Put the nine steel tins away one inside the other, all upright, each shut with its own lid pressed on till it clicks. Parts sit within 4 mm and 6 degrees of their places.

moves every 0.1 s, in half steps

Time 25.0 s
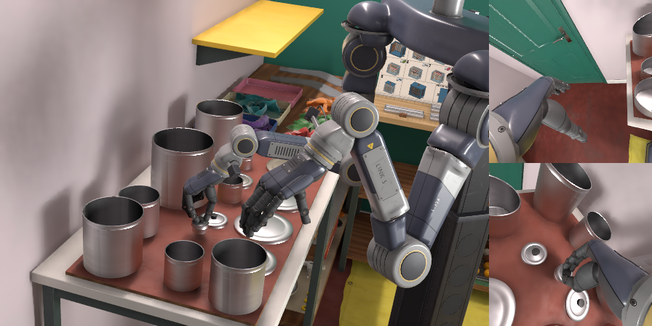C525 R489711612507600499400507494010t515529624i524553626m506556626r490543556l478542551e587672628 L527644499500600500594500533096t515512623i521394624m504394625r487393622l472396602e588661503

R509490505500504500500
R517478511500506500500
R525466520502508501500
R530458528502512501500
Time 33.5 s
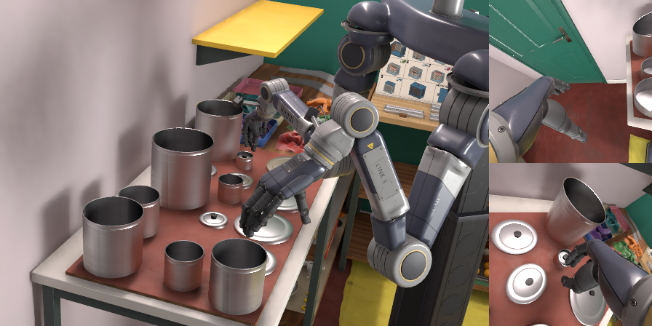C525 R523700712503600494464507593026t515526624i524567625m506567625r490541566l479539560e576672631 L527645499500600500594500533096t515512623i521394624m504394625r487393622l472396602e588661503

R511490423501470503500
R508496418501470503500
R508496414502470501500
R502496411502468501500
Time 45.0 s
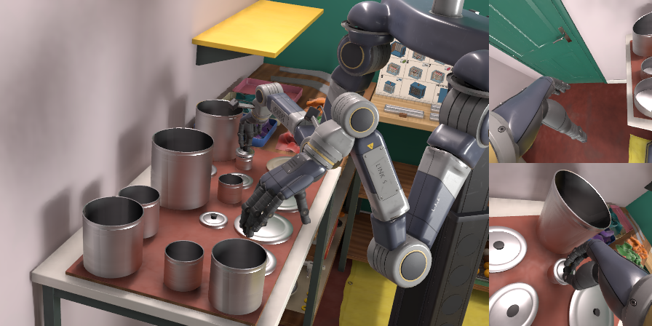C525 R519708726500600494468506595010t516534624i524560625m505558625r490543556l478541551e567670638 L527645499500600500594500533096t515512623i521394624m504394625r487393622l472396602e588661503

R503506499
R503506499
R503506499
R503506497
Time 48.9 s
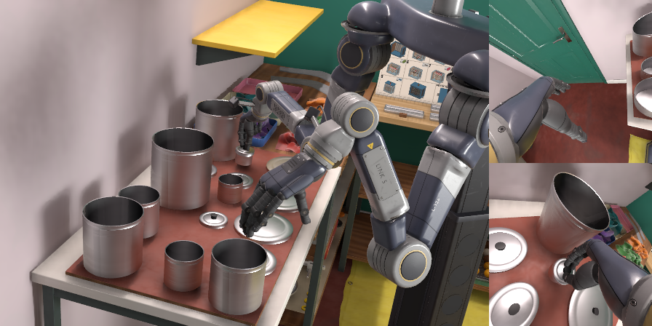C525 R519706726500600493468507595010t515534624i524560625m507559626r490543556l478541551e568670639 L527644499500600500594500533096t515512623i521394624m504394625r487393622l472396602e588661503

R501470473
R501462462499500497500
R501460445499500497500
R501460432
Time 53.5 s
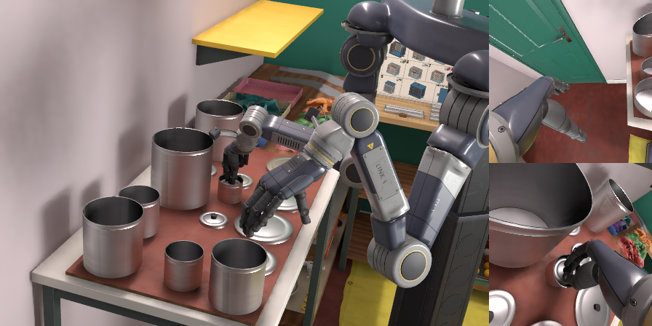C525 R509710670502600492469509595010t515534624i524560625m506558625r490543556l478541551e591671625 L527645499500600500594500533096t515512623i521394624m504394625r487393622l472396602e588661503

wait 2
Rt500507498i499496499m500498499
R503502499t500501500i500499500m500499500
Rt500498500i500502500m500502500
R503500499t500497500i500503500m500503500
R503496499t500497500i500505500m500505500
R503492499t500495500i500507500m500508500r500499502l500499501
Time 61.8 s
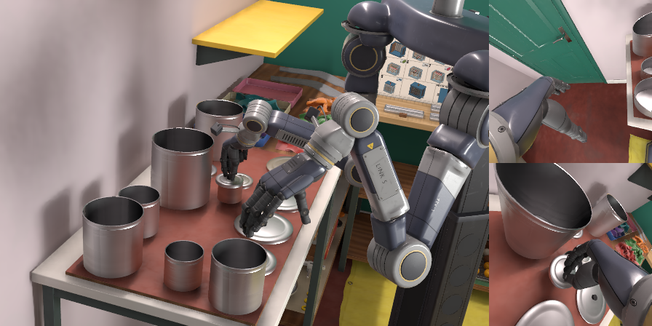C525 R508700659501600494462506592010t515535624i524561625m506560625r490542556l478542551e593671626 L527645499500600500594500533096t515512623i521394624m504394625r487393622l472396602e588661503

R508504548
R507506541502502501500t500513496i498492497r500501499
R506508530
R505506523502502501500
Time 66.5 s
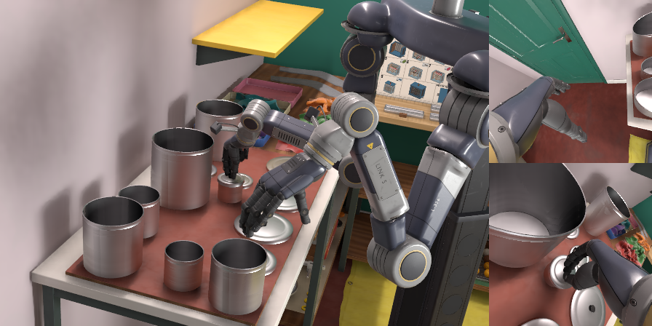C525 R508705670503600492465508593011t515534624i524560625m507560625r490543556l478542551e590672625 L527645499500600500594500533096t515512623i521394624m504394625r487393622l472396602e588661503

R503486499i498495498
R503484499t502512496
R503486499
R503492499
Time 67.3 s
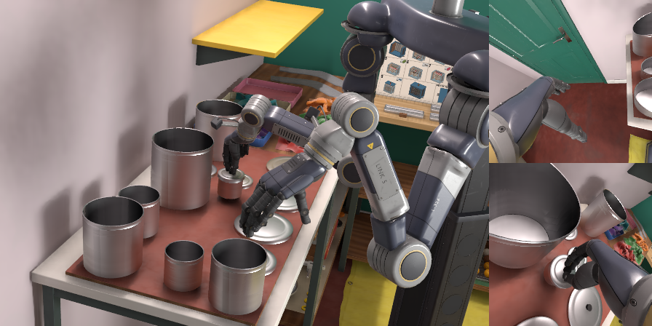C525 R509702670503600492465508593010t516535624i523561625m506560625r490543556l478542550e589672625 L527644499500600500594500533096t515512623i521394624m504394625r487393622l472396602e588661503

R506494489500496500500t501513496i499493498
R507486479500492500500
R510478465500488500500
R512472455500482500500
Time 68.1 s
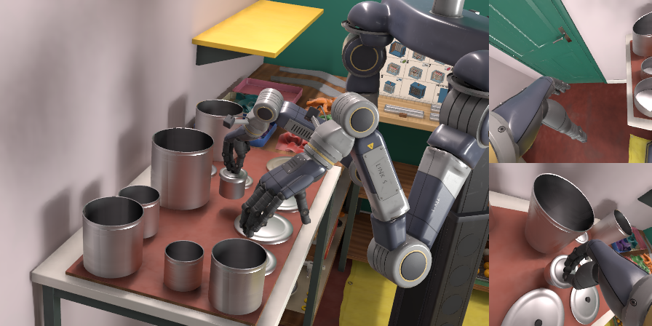C525 R509691649504600493441508580010t516534624i523561625m506560625r490543555l478542550e595671626 L527645499500600500594500533096t515512623i521394624m504394625r487393622l472396602e588661503

R488474426500470500500
R487476423500470500500
R485478422499470502500
R483480422497472501500
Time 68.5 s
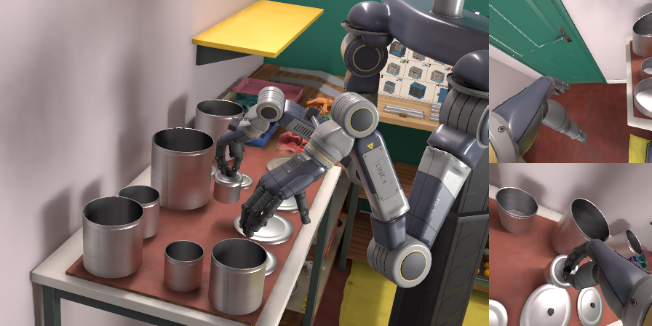C525 R506687635505600494426508566010t516534624i523561625m506560625r490543555l478542550e593671628 L527645499500600500594500533096t515512623i521394624m504394625r487393622l472396602e588661503

R483482424498472499500
R483484424500470500500
R483486422500470500500
R483486422497470501500
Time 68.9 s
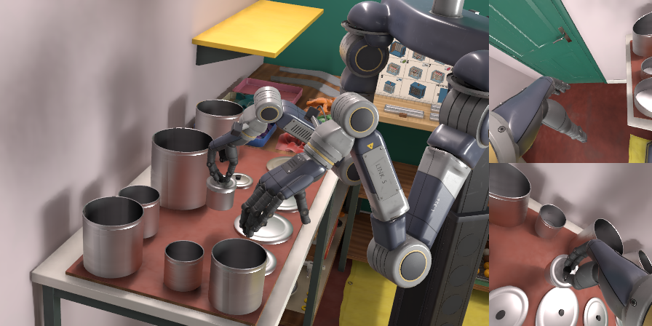C525 R502683616507600495412508546010t516535624i523561625m506560625r490543555l478542550e585672629 L527645499500600500594500533096t515512623i521394624m504394625r487393622l472396602e588661503

R485488424497470501500t500513496
R484488426500470500500
R482490426500470500500e447496500
R480490425499472502500
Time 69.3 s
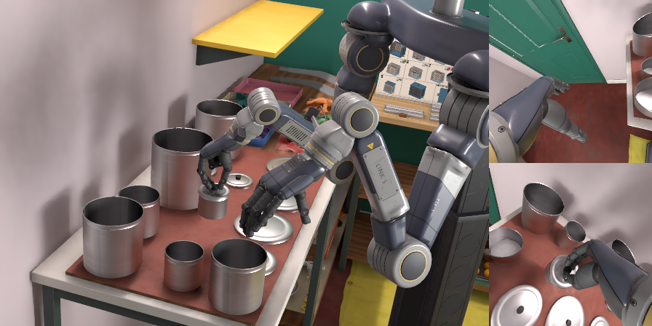C525 R497680600508600497404508525010t515534624i523560625m506560625r490543555l478542550e576672629 L527644499500600500594500533096t515512623i521394624m504394625r487393622l472396602e588661503

R478492424499472502500
R480494420498472499500
R477496422498476499500
R475498421499480502500
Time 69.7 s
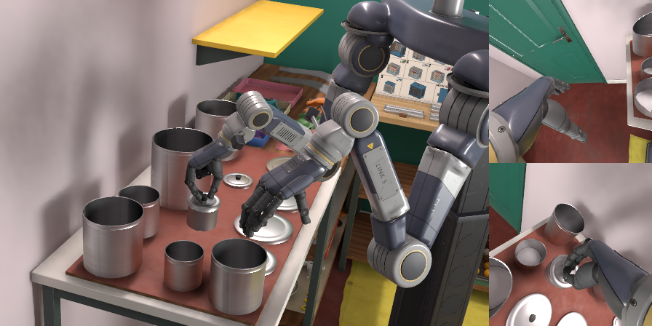C525 R491679583509600498401509506010t515534624i523560625m506560625r490543555l478542550e564670627 L527645499500600500594500533096t515512623i521394624m504394625r487393622l472396602e588661503

R475500423499484502500
R476504425500486500500
R479506433497488501500
R484508443497492501500
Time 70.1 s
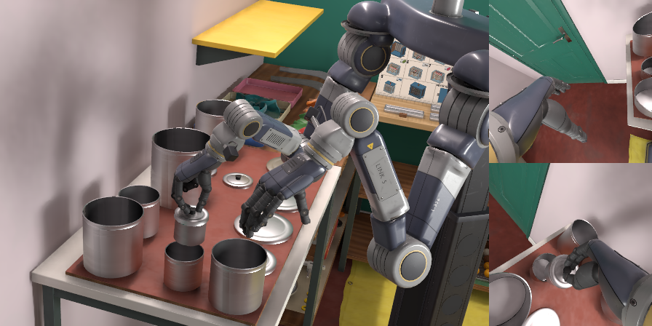C525 R486680568509600498400509496010t515534624i523560625m506560625r490543555l478542550e554666622 L527645499500600500594500533096t515512623i521394624m504394625r487393622l472396602e588661503

R490508458499494502500
R493504472
R497502484
hold
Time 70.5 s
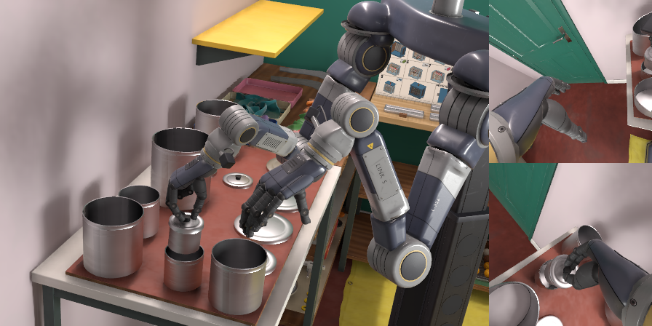C525 R484682562508600499401508494010t515534624i523560625m506560625r490543555l478542550e550665619 L527645499500600500594500533096t515512623i521394624m504394625r487393622l472396602e588661503

hold
hold
hold
R503502499499500497500
R501504498500500494500
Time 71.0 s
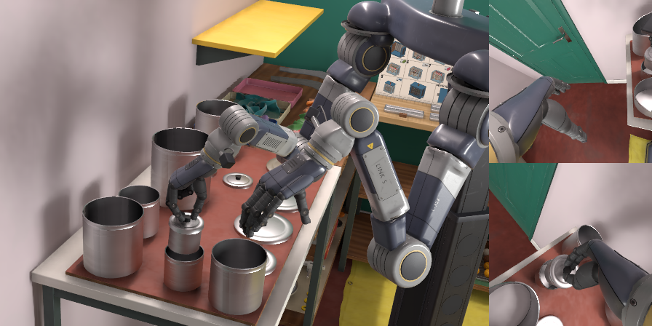C525 R484682562509600498401509494010t515534624i523560625m506560625r490543555l478542550e550665619 L527645499500600500594500533096t515512623i521394624m504394625r487393622l472396602e588661503

R500506500500500494500
R503510499499500496500
R503516499499500497500
R503522499
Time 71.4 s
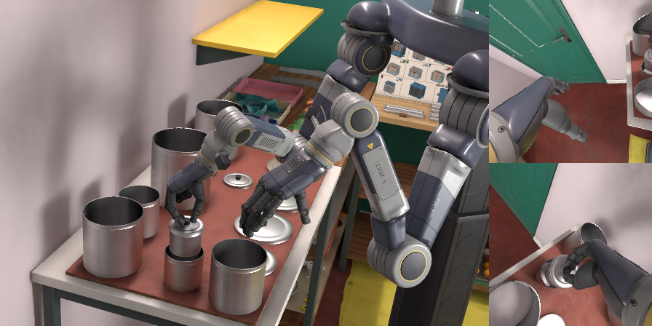C525 R484684562513599498401513494010t515534624i523560625m506560625r490543555l478542550e550664619 L527645499500600500594500533096t515512623i521394624m504394625r487393622l472396602e588661503

R503524499
R503524499
R503524499
R503524499
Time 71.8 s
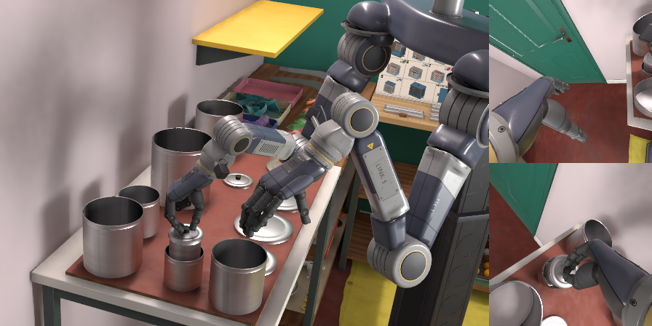C525 R484689562513599498401513494010t515534624i523560625m506560625r490543555l478542550e552665620 L527645499500600500594500533096t515512623i521394624m504394625r487393622l472396602e588661503

R503524499
R503526499
R504526499
R504524499
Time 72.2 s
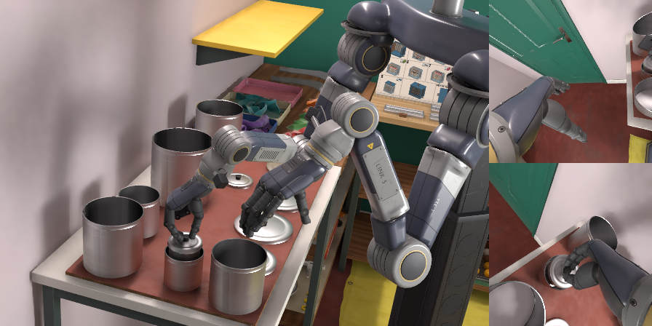C525 R484695562513599498401513494010t515534624i523560625m506560625r490543555l478542550e554666621 L527645499500600500594500533096t515512623i521394624m504394625r487393622l472396602e588661503

R502524501
R502524501
R503524499
R504522499
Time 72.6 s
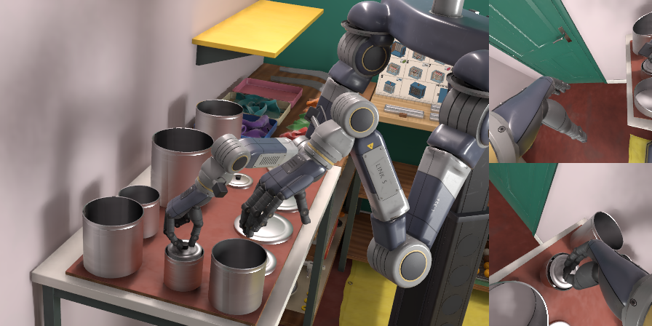C525 R484700563513599498401513494010t515535624i523560625m506560625r490543555l478542550e556667621 L527645499500600500594500533096t515512623i521394624m504394625r487393622l472396602e588661503

R505520498
R503518499
R503512499
R503506499
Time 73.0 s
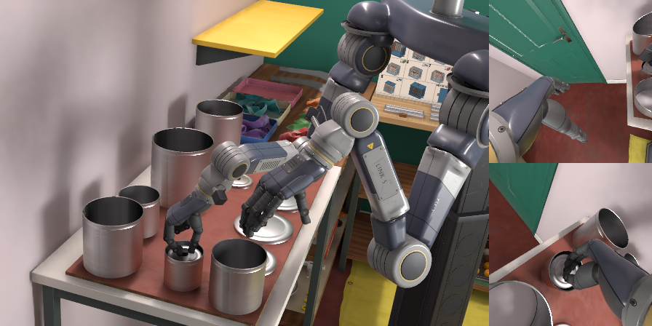C525 R484704563513599498401513494010t515535624i523560625m506560625r490543555l478542550e557667622 L527645499500600500594500533096t515512623i521394624m504394625r487393622l472396602e588661503

R503504499
R503504499
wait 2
Rt500507498i500497499m500497499
R503500499t500501500i500500501m500499500
Rt500498500i500502500m500502500
R503498499t500497500i500503500m500503500
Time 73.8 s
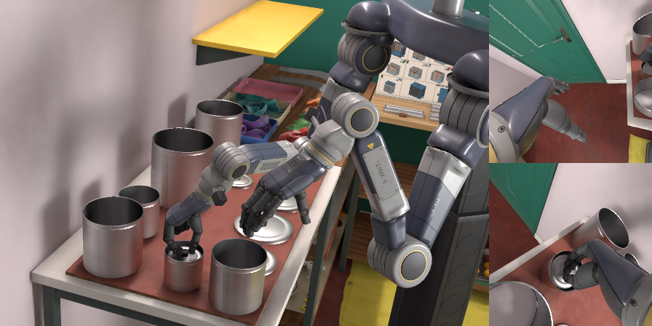C525 R484705562513599498401513494012t515533625i523561625m506561625r490543555l478542550e557667622 L527645499500600500594500533096t515512623i521394624m504394625r487393622l472396602e588661503

R503496499t500497500i500504500m500504500
R503490499t500494500i500506500m500506500r500499502l500499501
R503486499i500504500r500498506l501498505
R503482499i500502500r500499504l500499504e484496503
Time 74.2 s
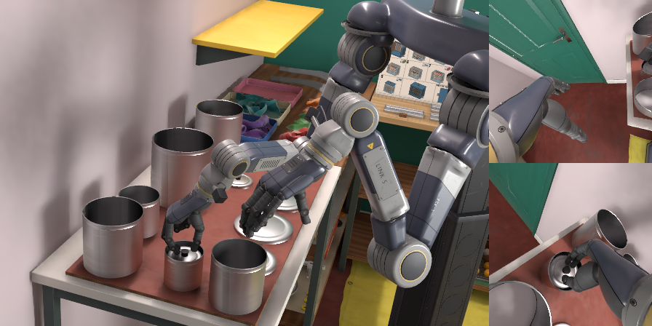C525 R484703562513599498401513494024t515528625i523567625m506567625r490542558l478541552e556667622 L527645499500600500594500533096t515512623i521394624m504394625r487393622l472396602e588661503

R503478499r500497504l501498504
R503476499r500499505l500499504
R503484499l501499504
hold
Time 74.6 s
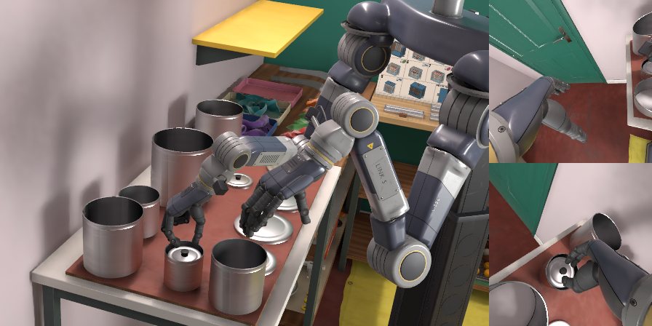C525 R484698562513599498401513494026t515526625i523567625m506568625r490540564l479539558e554667622 L527645499500600500594500533096t515512623i521394624m504394625r487393622l472396602e588661503

Rr500500502l500500502
Rl500500501
R504500499
R509498512
R512496526501504503500
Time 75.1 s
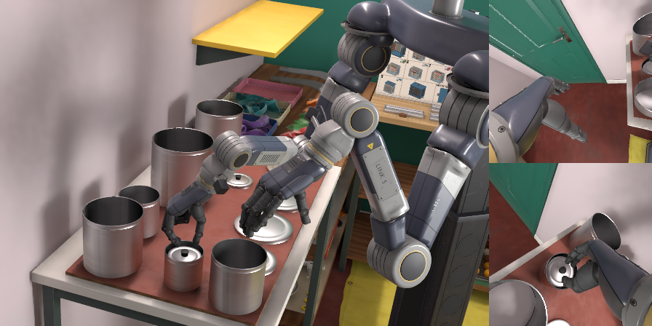C525 R484698564513599498401513494026t515526625i523567625m506568625r490540566l479539559e555667622 L527645499500600500594500533096t515512623i521394624m504394625r487393622l472396602e588661503

R517494542501506504500
R523494555501508504500
R526494571503510503500
R529494580503510503500
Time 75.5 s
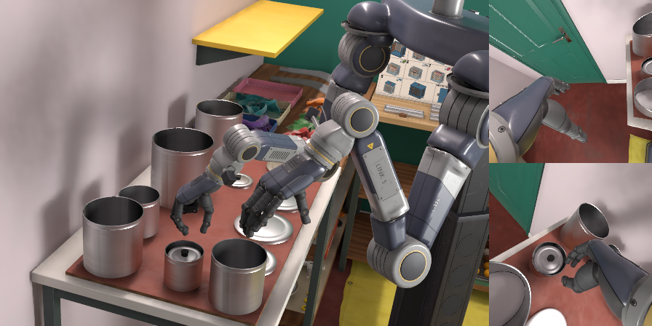C525 R488696576510600498400510500026t515526625i523567625m506568625r490540566l479539559e565670627 L527645499500600500594500533096t515512623i521394624m504394625r487393622l472396602e588661503

R531496585501512504500
R533500586501512504500
R533504586503512503500
R532506584503514503500
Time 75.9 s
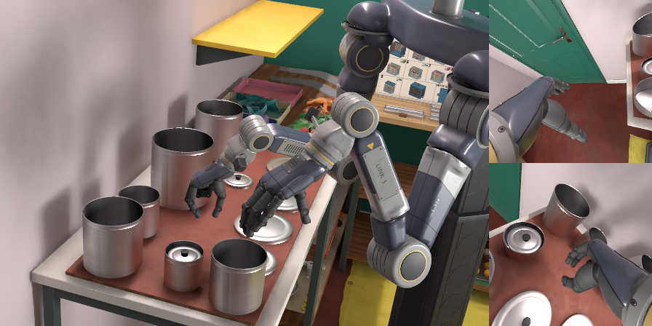C525 R495696595506600498401507509026t515526625i523567625m506568625r490540566l479539559e582672630 L527644499500600500594500533096t515512623i521394624m504394625r487393622l472396602e588661503

R533506586503516503500
R534506589503514503500
R534506589503514503500
R533506586503516503500
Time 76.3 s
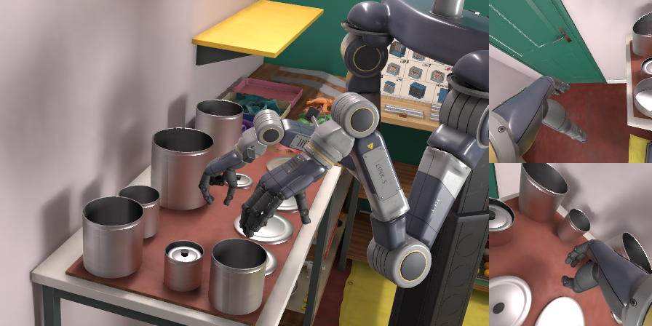C525 R501697614504600499402504520026t515526625i523567625m506568625r490540566l479539559e598670628 L527645499500600500594500533096t515512623i521394624m504394625r487393622l472396602e588661503

R531508585501516503500
R531510585501514503500
R531510585503514503500
R531512585503516503500
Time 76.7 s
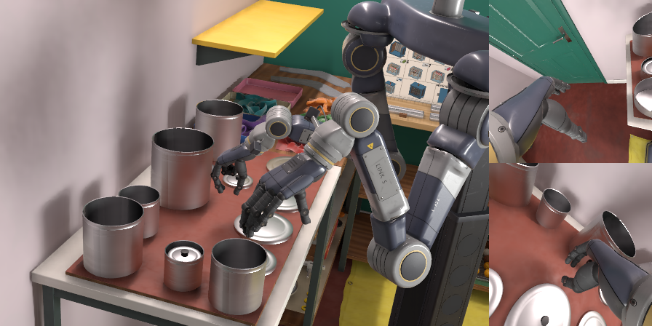C525 R508699633502600499405502531026t515526625i523567625m506568625r490540566l479539559e608667624 L527645499500600500594500533096t515512623i521394624m504394625r487393622l472396602e588661503

R528512587503516503500
R526512588502514501500
R521514588500514500500
R517516589500514500500
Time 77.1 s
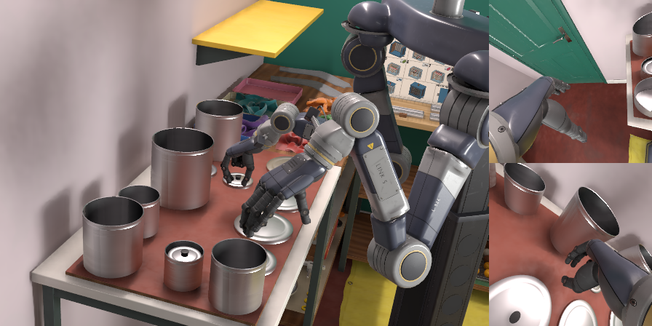C525 R513701653500600500409500541026t515526625i523567625m506568625r490540566l479539559e610666620 L527645499500600500594500533096t515512623i521394624m504394625r487393622l472396602e588661503

R513518588502514501500
R509520588502514501500
R504524589500514500500
R502526588500514500500
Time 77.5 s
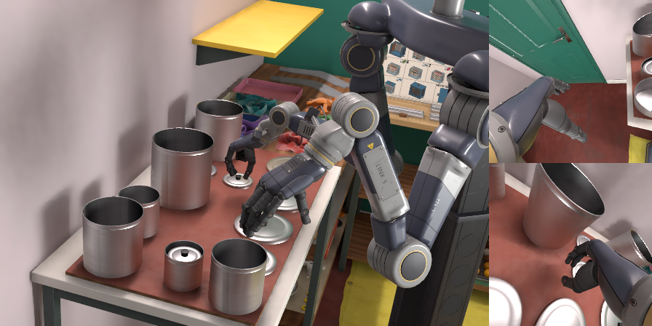C525 R514705670500600500413500550026t515526625i523567625m506568625r490540566l479539559e602669619 L527645499500600500594500533096t515512623i521394624m504394625r487393622l472396602e588661503

R503528586502512501500
R504530584502510501500
R503528573502508501500
R504526561502508501500
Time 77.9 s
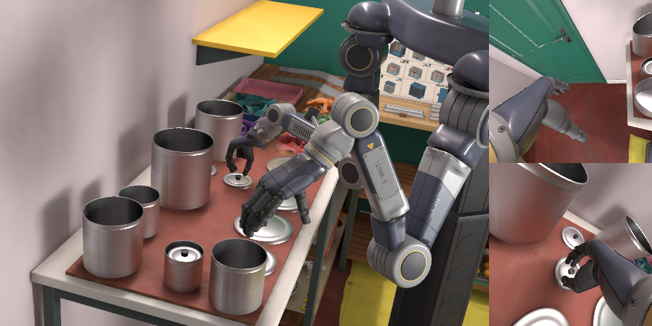C525 R514712691500600500418500557026t515526625i523567625m506568625r490540566l479539559e590671622 L527645499500600500594500533096t515512623i521394624m504394625r487393622l472396602e588661503

R503522546
R502516530
R503508514500502500500
hold
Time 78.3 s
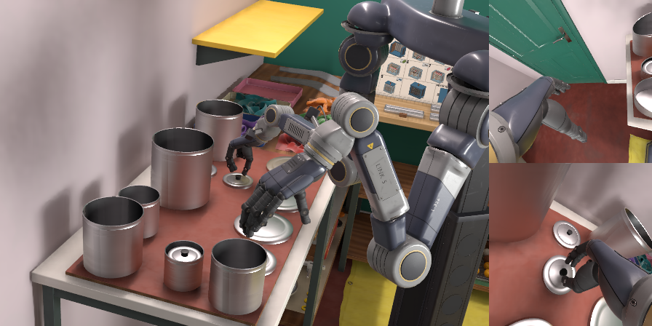C525 R514715698500600500419500559026t515526625i523567625m506568625r490540566l479539559e584672624 L527645499500600500594500533096t515512623i521394624m504394625r487393622l472396602e588661503

hold
R503500499
R503502499
R503506499
R503508497
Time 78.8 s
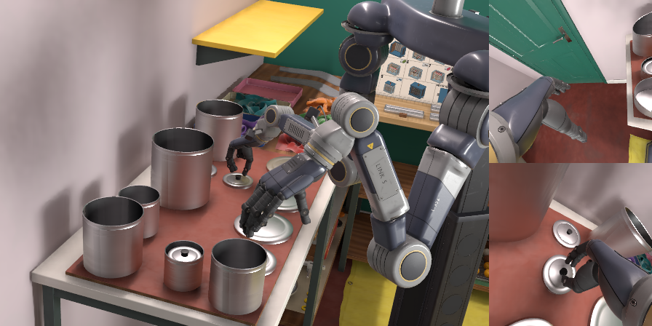C525 R515716698500600500420500560026t515526625i523567625m506568625r490540566l479539559e585672624 L527645499500600500594500533096t515512623i521394624m504394625r487393622l472396602e588661503

R501510496
R501510498
R503510499
R503510499502500501500
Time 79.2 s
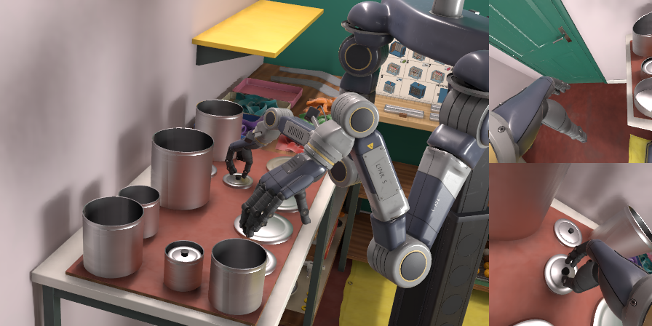C525 R514718698500600500420501560026t515526625i523567625m506568625r490540566l479539559e585672624 L527645499500600500594500533096t515512623i521394624m504394625r487393622l472396602e588661503

R503510499
R503508499
R503506499
hold
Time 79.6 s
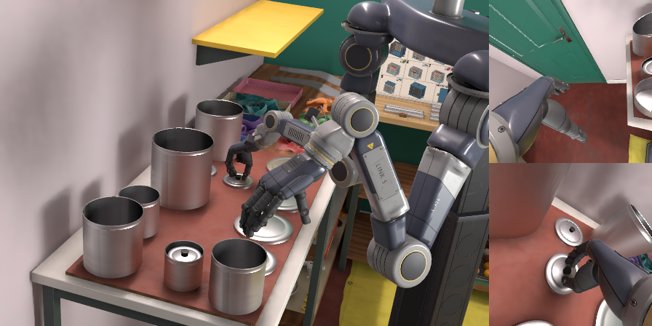C525 R515720698500600501420500560026t515526625i523567625m506568625r490540566l479539559e585672623 L527645499500600500594500533096t515512623i521394624m504394625r487393622l472396602e588661503

hold
Rt500505500i500496500m500496500
Rt500506500m500495500
Ri500495500m500495500
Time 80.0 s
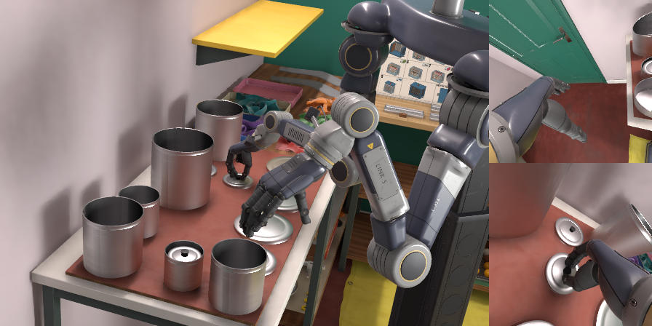C525 R515720698500600501420500560018t515531625i523564625m506564625r490540566l479539559e585672623 L527645499500600500594500533096t515512623i521394624m504394625r487393622l472396602e588661503

Rt500505500i500495500m500495500
Rt500505500i500495500m500495500
Rt500501500i500497500m500495500
Rt501504498i500498499m500499499
R503502499t501510496i499496498m500497497r500501498l500501498
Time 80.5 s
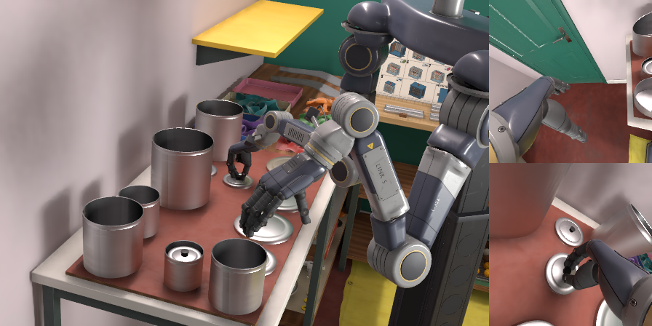C525 R515720698500600501420500560013t515532625i524560626m506560626r490540566l479539559e585672623 L527645499500600500594500533096t515512623i521394624m504394625r487393622l472396602e588661503

Rt502516495i499494498m500495497r500500497l501500497
Rl501500497
Rr500500497l501500497
Rt501512496m500494497r500500497
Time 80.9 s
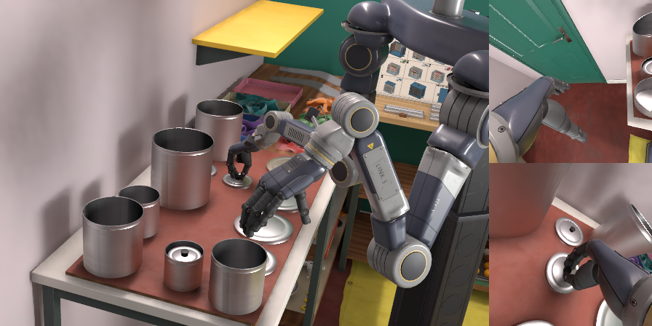C525 R515720698500600501420500560010t515535624i524560626m506561625r490540563l479539556e585672623 L527645499500600500594500533096t515512623i521394624m504394625r487393622l472396602e588661503

Ri498493497l500500498
Rr500500497l500500498
hold
Rm500494498r500501497l500501498
R503498499
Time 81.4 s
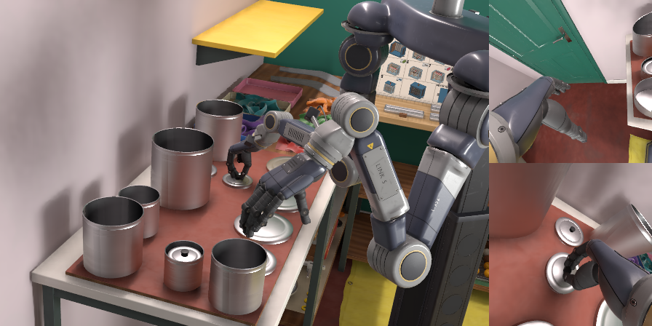C525 R514720698500600501420500560010t515534624i523560625m506560624r491540559l479540553e585672623 L527645499500600500594500533096t515512623i521394624m504394625r487393622l472396602e588661503

R503492499
R503484497r499501499l500501499
R504478495
R505472491
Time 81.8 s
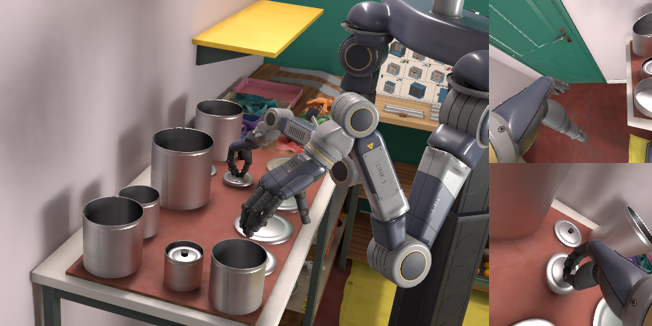C525 R515717697500600501420500560010t515534624i523560625m506560625r490541557l479541552e586672623 L527645499500600500594500533096t515512623i521394624m504394625r487393622l472396602e588661503

R507466487r500501499l500501499
R508464477500498500500
R510464467500496500500
R509472463500496500500
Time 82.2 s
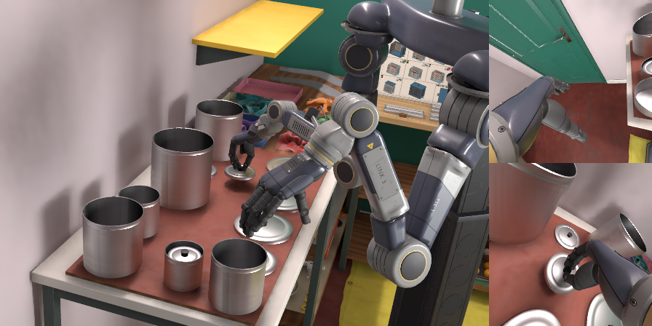C525 R516709693500600501419500558010t515534624i523560625m506560625r490542556l478542551e589672622 L527645499500600500594500533096t515512623i521394624m504394625r487393622l472396602e588661503

R508480465498496499500
R506490479
R503498492500498500500
hold
